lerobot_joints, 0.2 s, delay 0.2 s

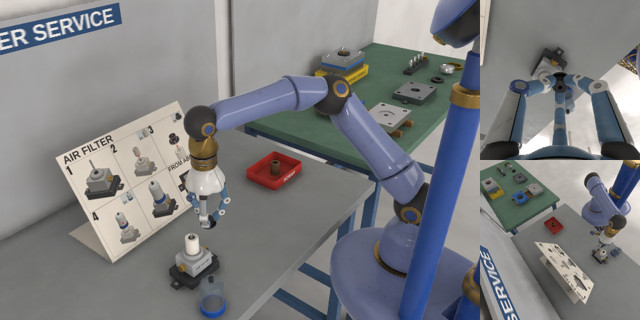R joints -17 43 68 78 -39 85 -116, 343 419 1029, 0 0 -100, -95 -31 0, 17, tips 0 -16 146, 14 8 146, -16 9 146. Torso joints 481. Base. Camera -380 850 1699, 69 -50 -52, -60 -80 -2
{"j1.pos": -16.7, "j2.pos": 42.5, "j3.pos": 68.2, "j4.pos": 77.8, "j5.pos": -38.8, "j6.pos": 85.1, "j7.pos": -115.9, "grip.pos": 12, "thumb_x.pos": 0.0, "thumb_y.pos": -15.8, "thumb_z.pos": 145.7, "index_x.pos": 14.1, "index_y.pos": 7.6, "index_z.pos": 145.7, "middle_x.pos": -15.9, "middle_y.pos": 9.0, "middle_z.pos": 146.0, "t1.pos": 481.4, "forward.pos": 0.0, "left.pos": 0.0, "turn_left.pos": 0.0}

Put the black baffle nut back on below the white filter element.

{"j1.pos": -24.1, "j2.pos": 51.0, "j3.pos": 73.9, "j4.pos": 65.4, "j5.pos": -48.4, "j6.pos": 93.5, "j7.pos": -163.8, "grip.pos": 2, "thumb_x.pos": 0.0, "thumb_y.pos": -2.1, "thumb_z.pos": 138.7, "index_x.pos": -3.9, "index_y.pos": -1.1, "index_z.pos": 135.3, "middle_x.pos": 2.5, "middle_y.pos": -2.6, "middle_z.pos": 134.9, "t1.pos": 480.7, "forward.pos": 0.0, "left.pos": 0.1, "turn_left.pos": 0.0}
